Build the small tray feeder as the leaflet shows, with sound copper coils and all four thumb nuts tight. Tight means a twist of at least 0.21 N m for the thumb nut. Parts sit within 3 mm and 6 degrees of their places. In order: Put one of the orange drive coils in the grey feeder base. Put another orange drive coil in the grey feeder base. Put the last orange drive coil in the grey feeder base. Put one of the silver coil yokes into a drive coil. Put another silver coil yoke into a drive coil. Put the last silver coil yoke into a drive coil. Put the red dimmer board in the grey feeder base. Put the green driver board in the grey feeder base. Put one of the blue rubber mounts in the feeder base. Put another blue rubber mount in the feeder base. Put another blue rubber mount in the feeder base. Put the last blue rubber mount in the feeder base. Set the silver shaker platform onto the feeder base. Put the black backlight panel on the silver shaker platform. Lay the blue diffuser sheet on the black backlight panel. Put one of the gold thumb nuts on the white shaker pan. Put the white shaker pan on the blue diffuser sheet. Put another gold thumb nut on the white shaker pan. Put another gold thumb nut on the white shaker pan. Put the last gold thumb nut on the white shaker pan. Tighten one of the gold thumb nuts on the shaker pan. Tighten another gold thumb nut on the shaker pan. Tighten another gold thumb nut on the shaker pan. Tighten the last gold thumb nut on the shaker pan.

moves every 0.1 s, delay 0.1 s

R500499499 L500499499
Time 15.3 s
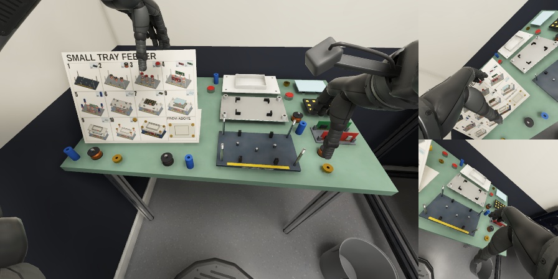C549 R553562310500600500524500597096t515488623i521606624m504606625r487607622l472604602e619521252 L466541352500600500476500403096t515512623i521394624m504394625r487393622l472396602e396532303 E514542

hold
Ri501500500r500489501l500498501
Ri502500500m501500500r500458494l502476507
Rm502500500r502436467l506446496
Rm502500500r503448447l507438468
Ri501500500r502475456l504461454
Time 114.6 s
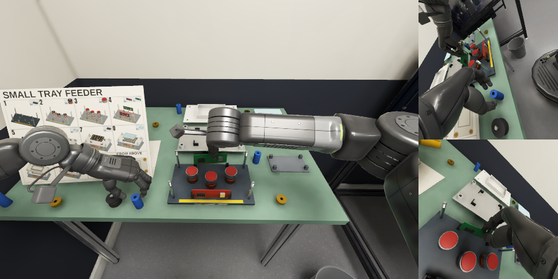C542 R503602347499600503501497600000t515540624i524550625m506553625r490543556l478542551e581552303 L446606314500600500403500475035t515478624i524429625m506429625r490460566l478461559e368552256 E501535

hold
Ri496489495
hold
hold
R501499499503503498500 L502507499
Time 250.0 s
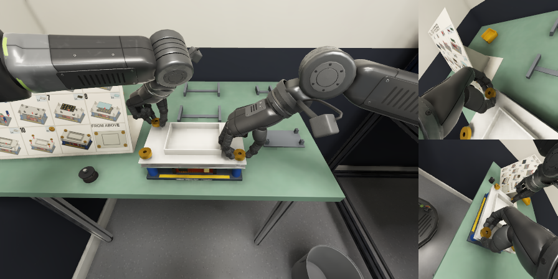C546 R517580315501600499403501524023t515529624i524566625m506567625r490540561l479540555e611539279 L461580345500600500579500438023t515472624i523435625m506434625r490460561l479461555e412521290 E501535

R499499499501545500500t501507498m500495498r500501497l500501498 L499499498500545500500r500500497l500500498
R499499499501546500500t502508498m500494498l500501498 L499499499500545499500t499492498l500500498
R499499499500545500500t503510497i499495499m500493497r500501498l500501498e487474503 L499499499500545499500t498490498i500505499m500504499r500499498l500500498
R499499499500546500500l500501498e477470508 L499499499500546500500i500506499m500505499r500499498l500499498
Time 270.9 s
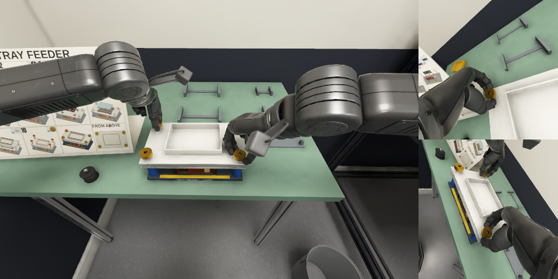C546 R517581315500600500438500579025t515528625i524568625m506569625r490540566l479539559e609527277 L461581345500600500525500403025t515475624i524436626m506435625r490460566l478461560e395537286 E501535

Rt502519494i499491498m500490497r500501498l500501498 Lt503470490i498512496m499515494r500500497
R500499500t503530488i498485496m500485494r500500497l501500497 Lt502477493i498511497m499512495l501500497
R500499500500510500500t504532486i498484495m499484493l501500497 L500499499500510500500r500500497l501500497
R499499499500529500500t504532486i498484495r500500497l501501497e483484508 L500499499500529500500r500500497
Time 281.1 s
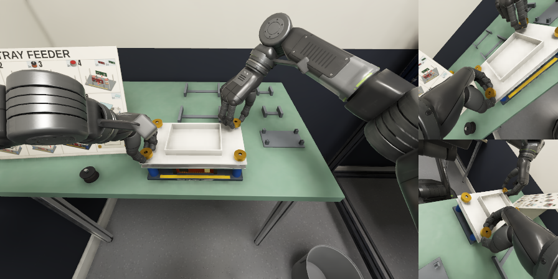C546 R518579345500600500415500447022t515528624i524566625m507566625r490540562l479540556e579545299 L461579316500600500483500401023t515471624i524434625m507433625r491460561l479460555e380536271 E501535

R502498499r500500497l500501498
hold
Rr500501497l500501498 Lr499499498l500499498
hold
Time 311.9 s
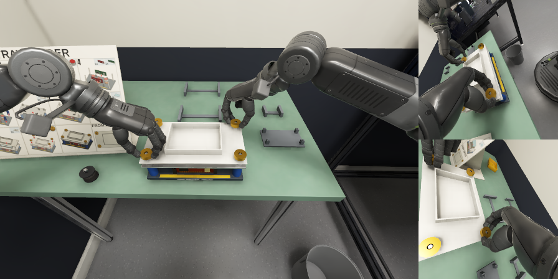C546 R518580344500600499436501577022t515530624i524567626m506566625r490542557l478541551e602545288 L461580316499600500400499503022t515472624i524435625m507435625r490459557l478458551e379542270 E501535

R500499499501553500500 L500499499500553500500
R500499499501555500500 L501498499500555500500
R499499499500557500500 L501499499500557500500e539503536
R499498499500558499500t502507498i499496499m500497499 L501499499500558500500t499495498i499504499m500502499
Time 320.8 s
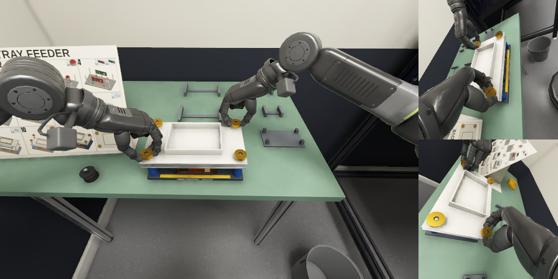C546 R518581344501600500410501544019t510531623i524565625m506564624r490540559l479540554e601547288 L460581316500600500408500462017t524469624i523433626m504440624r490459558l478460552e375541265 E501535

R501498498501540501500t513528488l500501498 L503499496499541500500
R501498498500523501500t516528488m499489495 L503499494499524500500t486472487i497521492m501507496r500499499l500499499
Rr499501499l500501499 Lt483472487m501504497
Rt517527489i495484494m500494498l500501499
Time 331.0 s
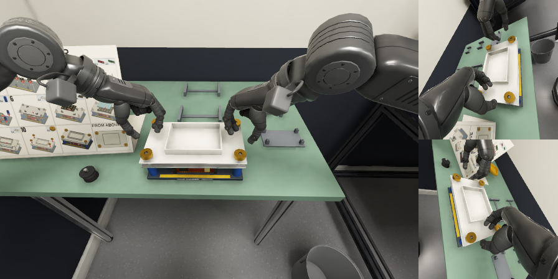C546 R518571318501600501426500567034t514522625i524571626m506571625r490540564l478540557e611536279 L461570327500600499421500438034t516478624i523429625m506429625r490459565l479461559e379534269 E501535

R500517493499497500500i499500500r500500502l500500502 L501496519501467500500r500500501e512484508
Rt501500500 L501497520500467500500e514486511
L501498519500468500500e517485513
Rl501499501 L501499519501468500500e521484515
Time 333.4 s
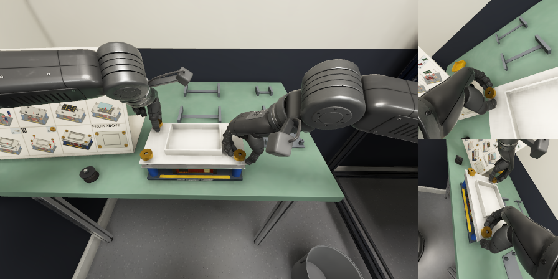C546 R518581315501600500423500564026t515526625i523568626m506568625r490540566l479539560e612541279 L461581345500600500524500403027t515474624i523432625m506433626r490459566l479461559e397525283 E501535

Rt500505500i500499500m501495500 Lt500496500i500504500m500506500
Rt500502499i500497499m500499499 Lt500501500i500504500m500501500
Rt501515495i499491497m499493497r500500498l500501498 Lt500497499i500501500m500502499
Rt502527490i498485495m499488494r500500497l500500497 Lt501484495i499506498m500508496r500500498l500499498
Rt503533486i498482494m499484493l501500497 Lt502474491i499510496m500512494r500500497l501500497
Rt503531487r500500497l501500497 Lt502476492i499510497m500512495
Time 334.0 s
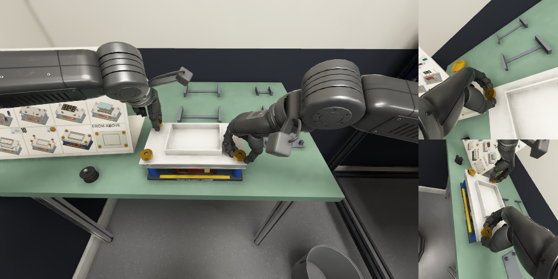C546 R518581315501600500423500564021t516530624i524565625m506566625r491540564l479539558e612541279 L461581345500600500524500403022t516472624i523434625m506435625r490459565l479461558e397525283 E501535

R500498499500501500500t503531487r499500497 Lr500500497l501499497
R500498499500514500500l500500498 L500498499500514500500r500500497l501500498
R500499499500532500500r500500497l500500498 L500498499500533500500i498510497l500500498
R499499499500545500500 L500498499500545499500t501477492m499512495r500500497l500500498e473516483
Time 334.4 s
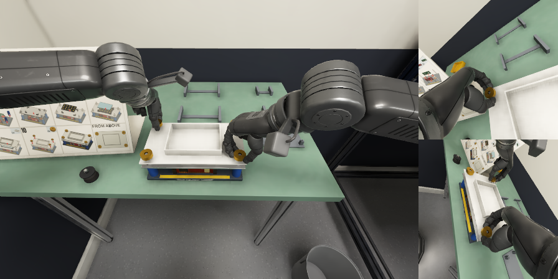C546 R517581315500600500432500574020t514530624i525564625m505566625r490540561l479539555e610539280 L461581345499600500511500401021t518471624i524435625m506435625r490460561l479460555e392527281 E501535

R500499500500549500500m500483493r500501497l500501498 L500499499500548499500t498474490i498513496m499513494l500500498
R500498500501548500500t510530487l500501498 L501498499500547499500t495472489i498516495m500513494r500499497l500499498
R502498500500546500500t514530488e459481521 L502498499500546500500t493470488i498518494m501513494l500499498
R503498500500536500500t517530488r500501498l500501498 L503498498501537500500i499520493m501511495r499499498
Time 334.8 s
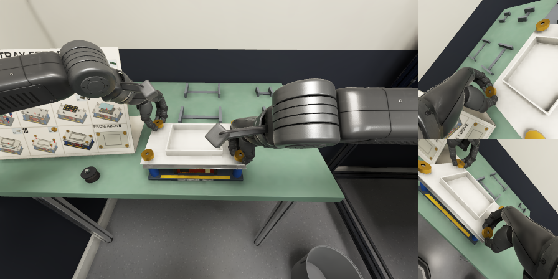C546 R517582315500600500492500600017t505532622i526561624m506566625r490541558l479540552e598532288 L460582345500600499448500414018t521469623i522432625m505440624r491459558l479460553e386535276 E501535

R504498500500519499500t520530487 L504498497501520499500t494471488m500509496l500499499
R504498499500507499500t521531487i496489496m499482492r500501499l500501499 L505498496500507500500m500507496r499499499
Rt522531486r499502499
Lt493471487m500508496r500499499l500499499
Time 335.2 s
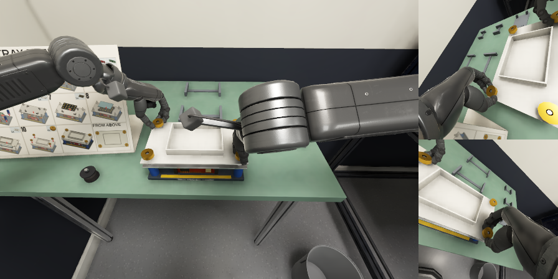C546 R517581315500600500516499599017t506532623i526560625m506566625r490542556l478541551e593529290 L460581345500600501429501430018t521469624i524432625m506441624r490458557l478459551e385536276 E501535

Rt515524491i496490496m499486494r500501500 Lt496478492i498515496m500506498
Rt505508499i498497499m500495499r500499500 Lt498492498i500505499m500502499l500501500
Rt499500500i500501500m500501500 Lt500501500i500499500m500499500r500501501l500501501
Rt500499500r500499500 Lt500501500i501499500
Rt500499500i500502500m500502500 Lt500502500i500498500m500498500
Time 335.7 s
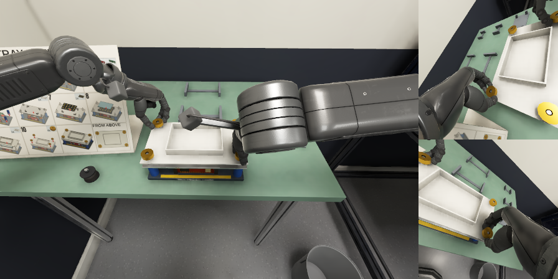C546 R518581315501600501517499599021t506529623i527563625m506567625r490542556l478541551e593529290 L461581345500600501429501430022t521472624i523430626m505439625r490459557l478459551e385536276 E501535

Rt500499500i500501500m500503500 Lt500501500i500498500m500498500
Rt501494500i499505500m500506500r500499502l500499501 Lt499504500i500496500m501494500r500500501l501500501
Rt505494501i498507500m500504500r500498503 Lt497504500i500498500m501492500r500501504l501502503
Rt507495501i497507500m500501500r500499506l501498505 Lt495504500i500501500m502491500l501502506
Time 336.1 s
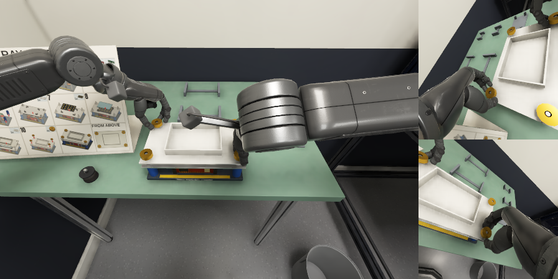C546 R517581315501600500517500599028t506526623i526566625m506572625r490541557l478541551e592529290 L461581345500600501428501430029t520475624i524427626m505434625r490459558l478459552e385536276 E501535

Rt507498501i498503500m500498500r500499504l501499504 Lt496502500m501495500
R501499499500497501500i499500500 L500500499500497500500m500499501r500499504e501496500
R501499499500482501500r500500502l500500502 L500500499499482500500t499500500l500500502e502488498
R501499499500466500500t501500500r500500502 L501499498499466501500r500499503
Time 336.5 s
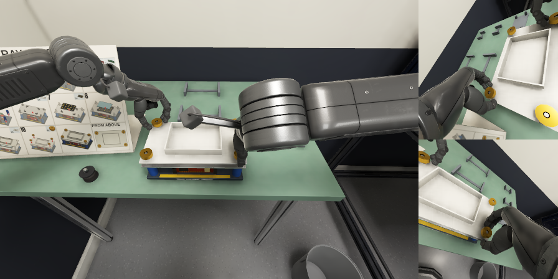C546 R517581315500600500513500599033t514523624i524571625m506571625r490540562l479540555e593529290 L461581344501600500431500427034t516477624i524429626m506428625r490459563l479461558e385535276 E501535

R502499499500457500500r500500502l500500502 L503499498500456501500m500501500r500500502l500500502
R502500499500453500500r500500502e535519479 L503499499501452501500
R501499500500451501500r500500502l500500502 L502499500500452500500r500501501
R500499500500452501500r500500502 L501499500500453500500r500501501
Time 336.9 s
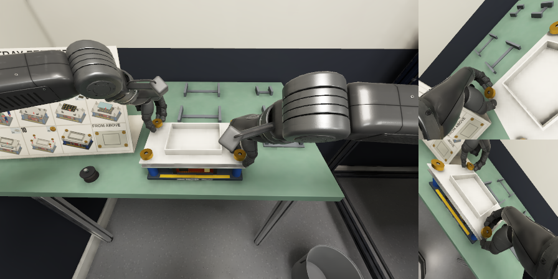C546 R517581315501600500446501584033t514523624i524570625m506571625r490540565l478539558e608537281 L461581345500600499494499400033t515477624i524429626m506429626r490459565l478461560e391527279 E501535

R500499501501466501500t501500500 L500499499501466501500e525488515
R500499500l501500501
R500498499500497501500 L499499498500496501500
Rt500502500i500499500m500499500 Lt500498500i500502500m500502500
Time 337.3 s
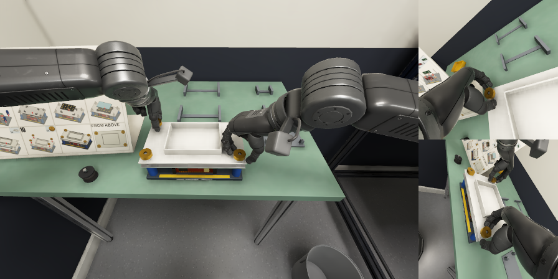C546 R517581315500600500423500564033t515523624i524570625m506571625r490540566l479539559e612541279 L461581344500600500525500403033t515477624i524429626m506429626r490460566l478461560e397524283 E501535

Rt500505500i500495500m500495500 Lt500495500i500506500m500506500
hold
Rt500505500i500495500m500495500 Lt500496500i500506500m500506500
Rt500504500i499500500m500495500 L500499499t500496500i500500499m500500499
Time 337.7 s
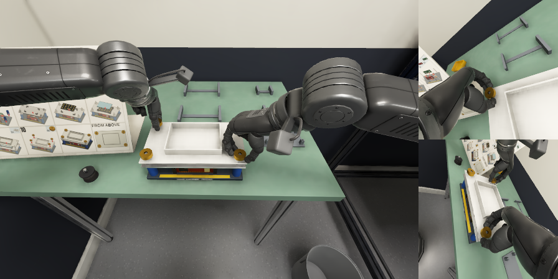C546 R517581315500600500423500564024t515527625i524566626m506566625r490540566l479539559e612541279 L461581344500600500525500403024t515473624i524434626m506434626r490460566l478461560e397524283 E501535

Rt500499500m500495500 Lt500492498i499506498m500505498r500500499l501500499
Rt501509498i499495499m500496499 Lt502479493i498512496m499511495r500500497l501500497
Rt502520494i499488497m500492496r500500497l500500497 Lt503469487i498518494m499517493
R500500498500501500500t502525492i499487497m499489495 L500499499500502500500t503469487i498518494r500500497
R500500498500516500500m499490495r500500497 L500498499500516500500i498519494r500500497l501499497
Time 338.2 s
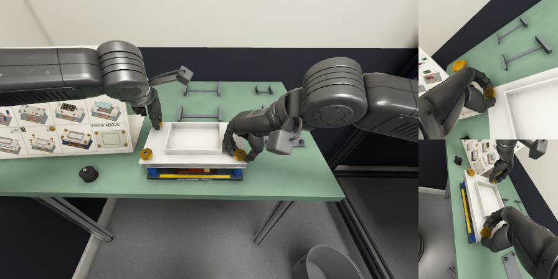C546 R517581315500600500424500565021t515529624i524565625m506564625r490540564l479539557e612541279 L461581344500600500524500403020t515470624i524435625m506436625r490460563l479461557e397524283 E501535

R500500498500534499500t503525491i498487496m499488495r500500497l501501498e488484508 L500498499500534499500i497518494e477510486
R499499498500545499500t505528489i498485495m500486494r500500497l501501498 L500499499500546499500r500500497
R499499499500549500500t508530488i497484495m500484493l501501498 L501499499500549499500r500500497l500500498
R500499500500548500500t513532487i497485495m499482492r500500497l500500498e464480522 L502499498500548500500t495471487i497520493l500500498
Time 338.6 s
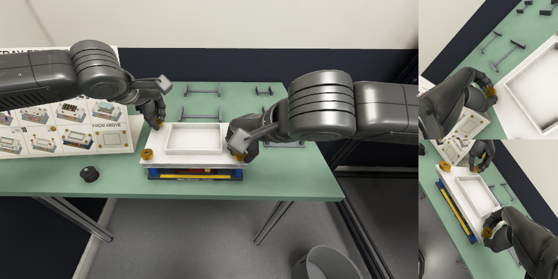C546 R518581315500600500461500592019t506530623i525562625m507565625r490540561l479540555e608536282 L461581345500600500477500403018t524469623i524434625m505439624r490460560l479460555e390528278 E501535

R502499499500547500500t518532487i497487495m498481491l500500498 L503499498500547500500t490471488r500499497l500500498
R503499499500535500500t523532487r500501497l500500498 L501498498500535499500
R501498498500517500500t524530487i496485494m500484492l500501498 L501498497500518499500t485472488m501510495l500499499
R498498498500505500500t514527489i496485495m500488495 Lt484473488i497515495m501511495r499499499l500499499
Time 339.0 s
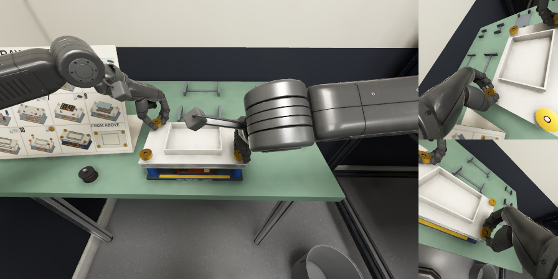C546 R518581315500600500515500599012t504535622i525563625m505560623r491540558l479540553e594529289 L461581344500600500430500429014t528467623i525438625m504439624r490459557l479460552e385535276 E501535

Rt513528489i496482494m500489496r499501499 Lt482473488
L500498498
R495498498t514524490i496482494l500501499 Lt490480492i498511496m501509496l500499499
Rt513513496i497489496m500497498r500500502l500500501 Lt496494499i500503499m501503499l500499500
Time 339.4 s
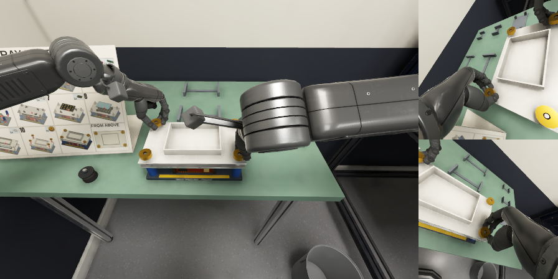C546 R518581315500600501518499598004t503540620i525563625m506556623r490541557l478542551e592529289 L461581344500600500429500430014t527467623i524437625m504438624r490459557l478459551e384536276 E501535

R494497498t510495502i499501499m500508501r500499506l501498505 L499497498t501501500i500499500m501500500l500500501
Rt511483504i500508500m500515502 Lt500501500i500499500m500499500l500501501
R495494498t512481504i500508500m501515502l500499503 L499494498t499502500i500499500m500498500
R497482498t512483503i498508500r500500502l500500502 L499482498t499502500i500499500m500498500e502490499
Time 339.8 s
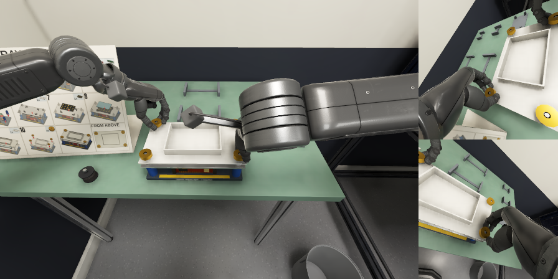C546 R518580315500600501518499598028t510526624i525569625m506569625r490540562l479540556e592528289 L461580344500600500428500430019t529469623i525434626m504435625r490458557l478459552e384535276 E501535

R503469499t508494501i499500500m500500501r500500502 L497468498t499503500i500499499m500498499
R511456499t502496500i499503500m500503500r500500502l500500502 L492455499t495510500i499493499m501492499r500500503l501500502
R515455499t500493500i500508500m500508500r500500502l500500502 L487455499t491515501i499487500m501486500r500501504l500500503
R516463499t498492500i500510500m500510500r500500502 L486463500t490516501i499486500m502486501r501503504l501501504
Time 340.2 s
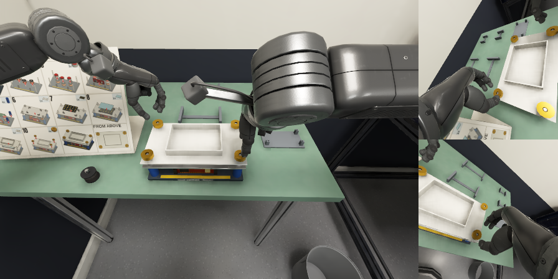C546 R521565316500600501517500598042t516518624i524574625m506575625r490540565l478540558e596523286 L458565345501600500428501430035t524478623i524427625m504427624r490459559l478459554e385531275 E501535

R513476499m500507500 L489476500t492510501r500501505
R507489499i500503500l501499501e505494493 L494488500t495505500i500496500r500500504
Lr500499503l500500502e501496499
R501499499 Lr500500502
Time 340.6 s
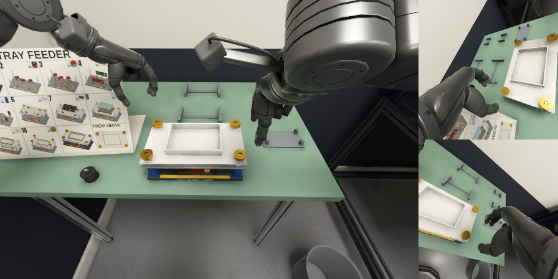C546 R524559315500600500517500599055t515512625i524581625m506582625r490540566l479539559e598520283 L454559345500600500428500430054t516487624i524418625m506419625r490460564l478460556e385529274 E501535

Lr500500502l500500502
hold
hold
Ll501500501
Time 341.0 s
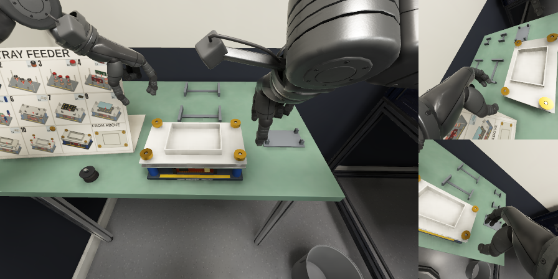C546 R524559315500600500517500599055t515512625i524581625m506582625r490540566l479539560e598519282 L454559345500600500428500430054t516488624i524418625m506419625r490460566l478460559e385528273 E501535

hold
hold
hold
Ll500501500
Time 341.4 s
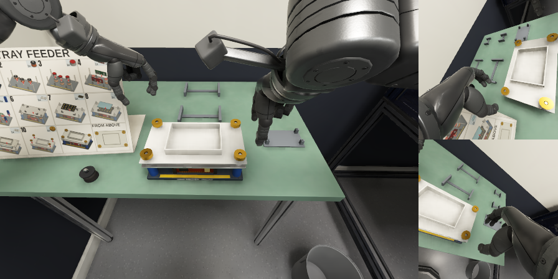C546 R524559315500600500517500599055t515512625i524581625m506582625r490540566l479539560e599520282 L454559345500600500428500430054t516488624i524418625m506419625r490460566l479460559e385528273 E501535

hold
hold
hold
hold
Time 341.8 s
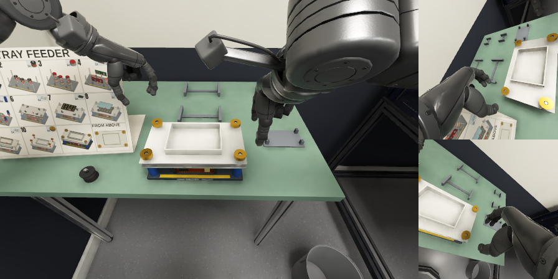C546 R524559315500600500517500599055t515512625i524581625m506582625r490540566l479539560e599520282 L454559345500600500428500430054t516488624i524418625m506419625r490460566l479461559e385528273 E501535

done
